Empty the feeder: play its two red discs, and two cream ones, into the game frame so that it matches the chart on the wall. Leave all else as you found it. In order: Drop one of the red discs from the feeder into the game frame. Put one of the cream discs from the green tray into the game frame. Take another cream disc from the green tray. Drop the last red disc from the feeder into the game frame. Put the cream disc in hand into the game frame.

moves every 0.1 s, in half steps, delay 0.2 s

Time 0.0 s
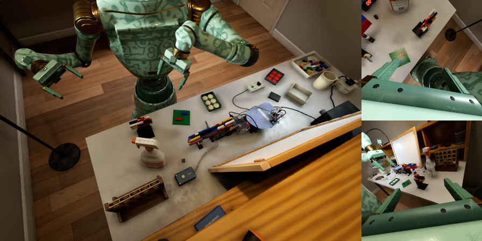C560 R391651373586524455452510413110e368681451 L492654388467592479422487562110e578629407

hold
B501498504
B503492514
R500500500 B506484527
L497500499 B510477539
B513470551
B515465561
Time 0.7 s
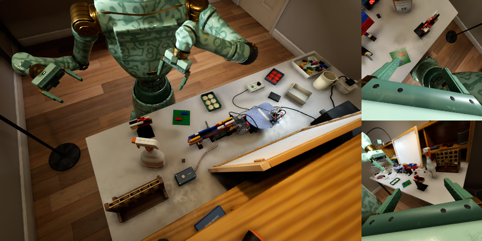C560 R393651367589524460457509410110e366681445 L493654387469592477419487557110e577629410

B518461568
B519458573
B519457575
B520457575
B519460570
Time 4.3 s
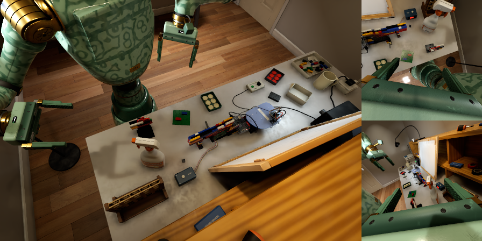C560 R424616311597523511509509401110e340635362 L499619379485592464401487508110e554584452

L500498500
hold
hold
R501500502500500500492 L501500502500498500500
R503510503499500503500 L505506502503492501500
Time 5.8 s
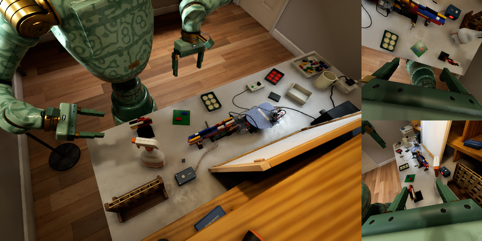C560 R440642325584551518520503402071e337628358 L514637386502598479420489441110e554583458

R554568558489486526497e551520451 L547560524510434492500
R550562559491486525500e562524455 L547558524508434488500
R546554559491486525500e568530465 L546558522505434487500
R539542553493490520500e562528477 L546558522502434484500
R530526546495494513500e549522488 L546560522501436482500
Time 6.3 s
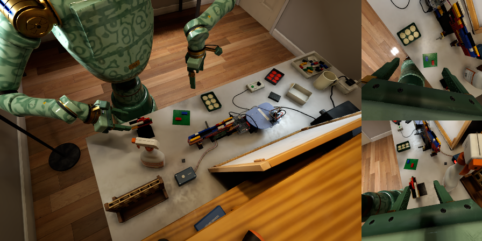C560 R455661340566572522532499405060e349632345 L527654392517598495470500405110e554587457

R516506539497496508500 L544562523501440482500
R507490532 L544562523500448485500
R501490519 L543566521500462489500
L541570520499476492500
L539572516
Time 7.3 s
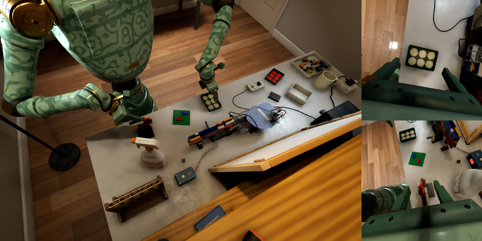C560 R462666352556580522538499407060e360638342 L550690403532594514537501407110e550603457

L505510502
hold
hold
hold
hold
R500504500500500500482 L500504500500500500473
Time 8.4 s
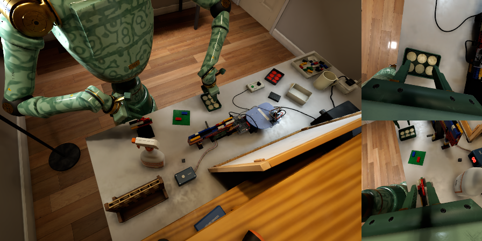C560 R462670353556580523538500407017e360638343 L554700404532594513537500407041e548608458

R496532502 L502528499
R498528501 L504526498
R500522500 L503522501
R500518500 L500520500
R498512501 L500518500
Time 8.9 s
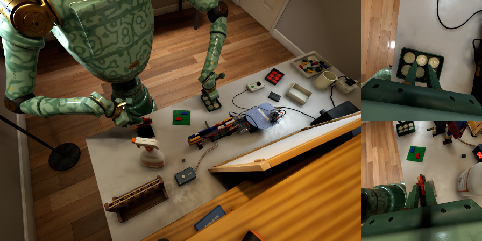C560 R461678353555580523538500407017e359640347 L555707404531594513537501407023e546612456

R498508501 L500516500
L500510500
L500506500
hold
hold
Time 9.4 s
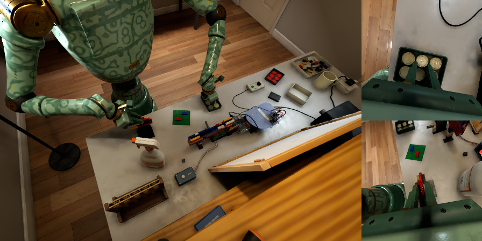C560 R461681353555580523538500407017e358640348 L555711404531594513537501407023e544615454

R500500500500500500483
hold
hold
hold
hold
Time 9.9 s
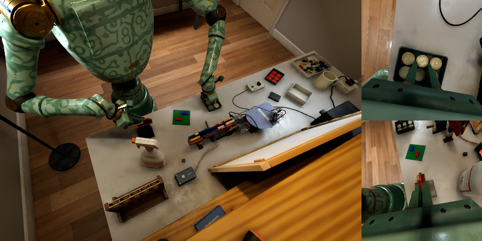C560 R461681353555580523538500407005e358640348 L555712404531594513537501407023e544615454

hold
R500494500 L500500500500500500509
R500486500
R500472500e502498495
R496462500
R482458488
R467462473
R459470454502498499500 L498498501
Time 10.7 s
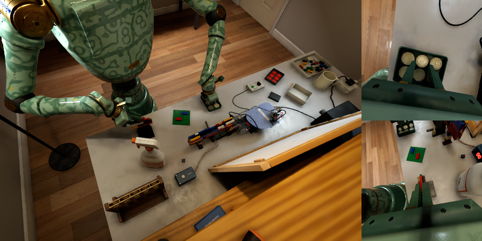C560 R461676353556580523538500407005e358639346 L555712404531594513537501407032e544615454

R461474436
R461480417502498499500e470458474
R465484404501496497500e477460475
R468484401e486462471
R474482400499498498500e496466469 L496500500
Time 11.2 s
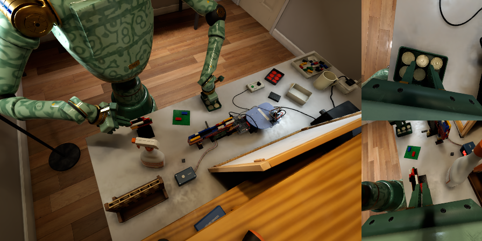C560 R451667338556579524539501408005e349629339 L555712404531594513537501407032e544615454

R480480400499498498500e505472465 L493502499
R486476402499498498500e515474463 L492502497497500499500
R493476404501498497500 L492500497
R501476402501498497500 L493498499500500500500
R507478402499498498500 L493500499
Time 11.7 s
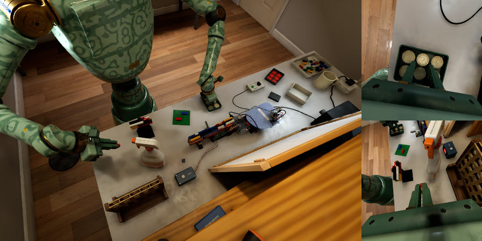C560 R444663312557578526542501409005e349620331 L554712404532594513537500407032e544615454

R513476401499498498500 L496500500
R520476401499498498500
R527478402499498498500
R532482409499498498500 L500500500
R537486422
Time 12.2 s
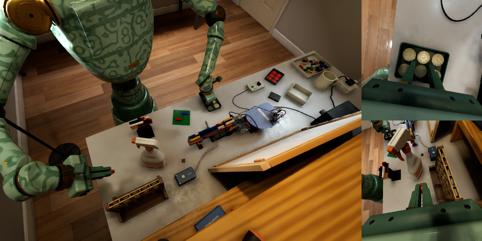C560 R446656285558576529544501410005e362615319 L552712404532594513537500407032e544615454

R542490444
R543492467498500501500
R527496487
R509500496
R500502500
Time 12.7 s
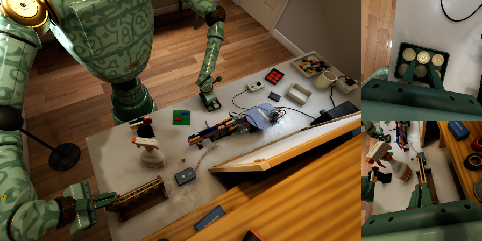C560 R456653267558576531546501411005e383610309 L552712403532594513537500407032e544615453

hold
hold
hold
L498498501500500500494
hold
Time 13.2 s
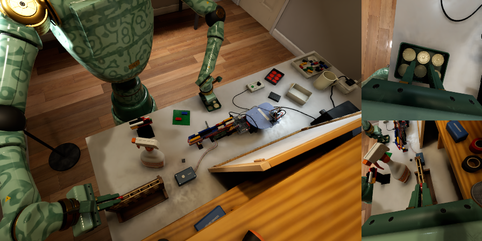C560 R457653266558576530546501411005e384610309 L552712403532594513537500407032e544615453

hold
hold
hold
hold
L501500502500500500494
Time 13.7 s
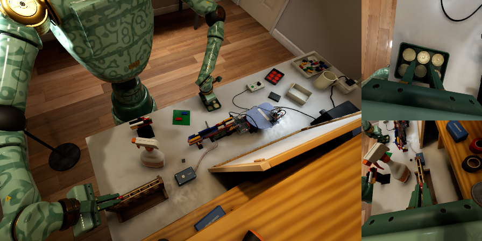C560 R457653266558576530546501411005e384610309 L552712403532594513537500407032e544615454

hold
R501500502 L500496500
R506504504 L500490500
R513512510 L500480500
R518520517 L498470501
R523526519497502499500e507526512 L498464501
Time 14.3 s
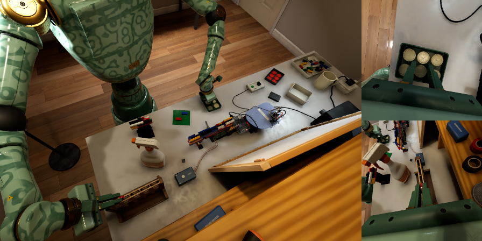C560 R458654267558576530546501411005e384610309 L552711404532594513537500407030e544615454

R523526519e510528513 L501462502
R520522518e510520509 L500468500
R514516512 L498478501
R509508505 L500486500
R503502503
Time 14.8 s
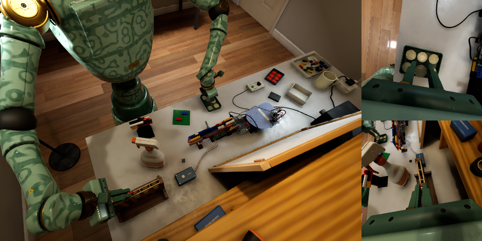C560 R464660271558576529545500411005e387616312 L552702404532594512537500407030e547610456

hold
hold
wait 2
R503500503
R508502503
R511504506
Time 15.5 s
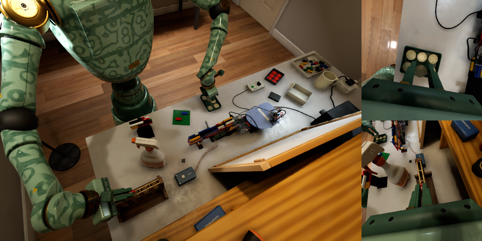C560 R465661272558576529545500411005e387616312 L552701403532594513537500407030e547609457

R511508506502500499500
R506512504
R503514501
R500514500
R498510501
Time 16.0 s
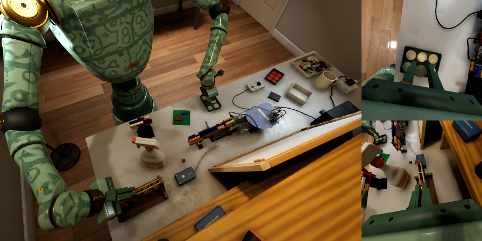C560 R467663273558575530545500411005e389617313 L552701403532594513537500407030e547609457

hold
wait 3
R500500500500500500512
hold
hold
hold
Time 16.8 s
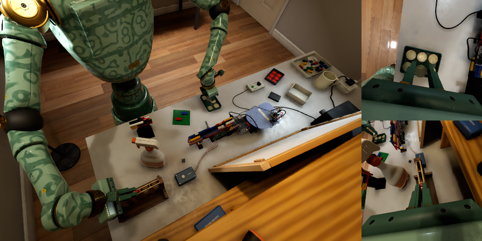C560 R467665273558575530545500411005e390618313 L552701403532594513537500407030e547609457

hold
hold
R498498501 L498498501
R498490501 L496490495
R496482500 L492478490
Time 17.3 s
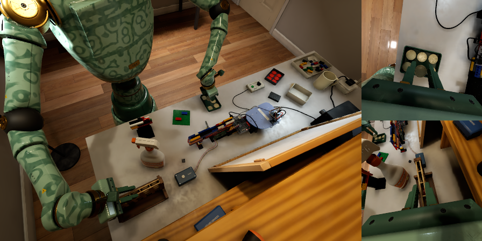C560 R467665273558575530545500411017e390618313 L552701403532594513537500407030e547609457

R496468502503504501500 L485458478
R498454510506508504503 L478442468
R505440522511516506500 L472426458
R510432535519526509507 L467422451498500501500e508460462
R518426549526536515500 L461424443493498505500
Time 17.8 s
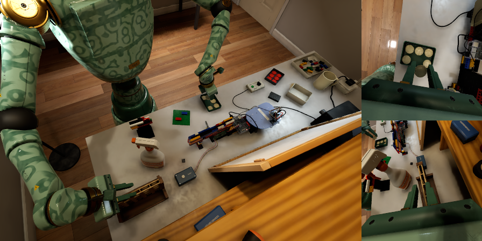C560 R466657274558576529541504409020e387616312 L548690398532594512537499407030e548606454

R524424557531544517505e493504503 L456430436489496509500
R526424563533546517500e502506504 L451438427481496512500
R527426565533548517504e509504501 L448444422476494514500
R527424565534548519500e518500497 L447446418474494515500
R526426563533546517504 L445446419475494517500
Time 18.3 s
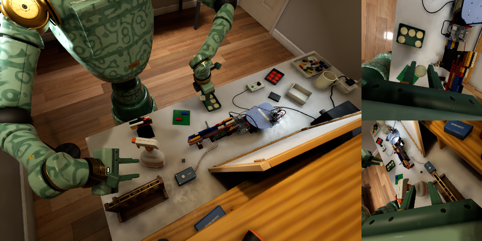C560 R472637288558577526502531405036e383616313 L537672380525597502540492409030e549597445

R528434558530544516500 L445446419475494517500
R528446553527538513504 L447446418475492517500
R526466541521528509500 L447444418475492519500
R521486530513518505500 L445444419475494519500
R514500518508508503500 L444444417475494519500
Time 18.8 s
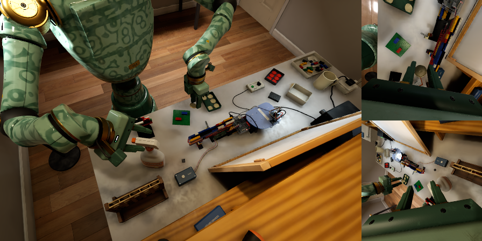C560 R480620303558578524461552424044e390615311 L522657358510598481549478415030e547594436

R508506508503502501500 L444444417475494519500
L445444419475494519500
R503502501500500500503 L445444419474494521500
R501500502 L445444419475494523500
L447444420476494521500
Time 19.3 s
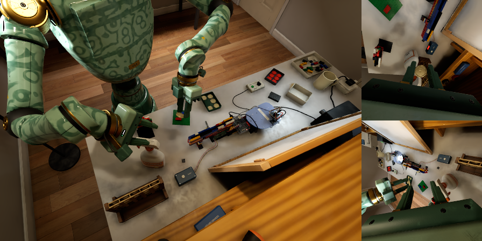C560 R483620306558578524456554429044e394616312 L507642336494592460558471424030e541593425

L451450423478494520500
L453460428482496518500
L463478442486498512500
L476492458490498506500
L487502475493498505500
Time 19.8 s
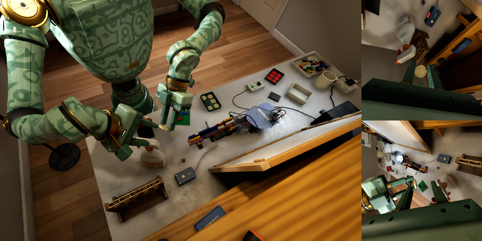C560 R483620306558578524456554429047e394616312 L493629315480580444567470432030e533594414

L495506487
L500506496
hold
hold
hold
